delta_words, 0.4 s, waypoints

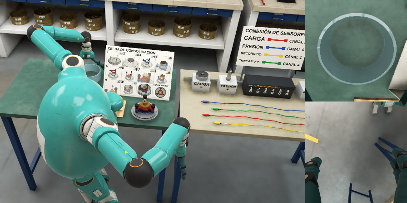R 146 1098 836, 0 100 0, -42 0 91, 126, tips 0 -75 146, 12 74 147, -12 74 147. L -370 1190 1653, -1 100 0, 100 1 -10, 126, tips 0 102 126, 12 -102 129, -12 -103 128. Base. Camera 1260, 3 66 75, 100 -4 0

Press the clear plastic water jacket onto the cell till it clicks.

R up 1i500500500m500500500 L down 16 tipaway 0t500500500i500499499m500501500 B501500500
